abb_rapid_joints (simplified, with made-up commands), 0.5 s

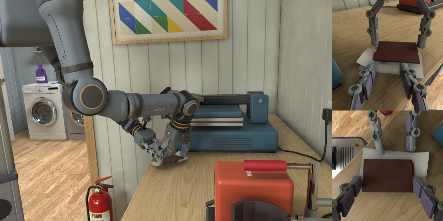R joints 0 3 84 27 -84 -91, 422 -147 30, 1 40 -92, 100 -4 0, 89. L joints 20 -7 29 72 -66 54, 438 -73 17, 7 -93 -36, -100 -8 0, 44. Torso joints 919. Camera -133 -893 400, 57 79 -21, 80 -59 -5
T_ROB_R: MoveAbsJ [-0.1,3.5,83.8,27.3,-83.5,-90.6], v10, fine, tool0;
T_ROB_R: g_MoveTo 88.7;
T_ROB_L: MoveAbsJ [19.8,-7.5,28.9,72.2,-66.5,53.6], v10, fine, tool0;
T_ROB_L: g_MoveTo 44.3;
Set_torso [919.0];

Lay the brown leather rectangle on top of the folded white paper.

T_ROB_R: MoveAbsJ [0.6,5.7,80.0,34.2,-78.8,-89.2], v60, fine, tool0;
T_ROB_R: g_MoveTo 80.0;
T_ROB_L: MoveAbsJ [19.8,-7.6,28.8,72.0,-66.1,53.3], v10, fine, tool0;
